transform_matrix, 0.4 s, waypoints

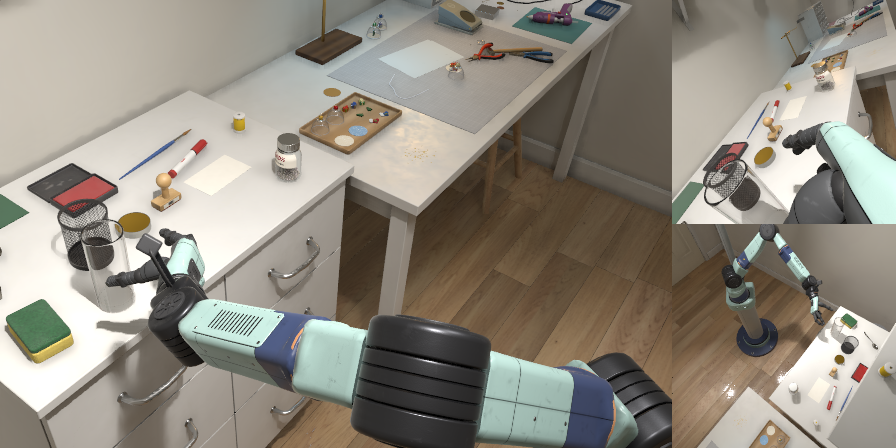R 406 572 938, 58 69 -42, 76 -64 0, 96, tips 15 -12 123, 23 105 125, 6 106 125, -10 40 66, -21 39 60. Camera -394 440 1662, 75 -15 -64, -16 -99 5
matrix: 0.271 0.765 0.585 0.406 0.327 -0.644 0.692 0.572 0.905 0.004 -0.424 0.938; gripper: 0.096; thumb: 0.015 -0.012 0.123; index: 0.023 0.105 0.125; middle: 0.006 0.106 0.125; ring: -0.010 0.040 0.066; little: -0.021 0.039 0.060

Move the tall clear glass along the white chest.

matrix: 0.271 0.765 0.584 0.453 0.327 -0.644 0.692 0.630 0.905 0.004 -0.424 0.903; thumb: 0.015 -0.013 0.122; index: 0.023 0.106 0.124
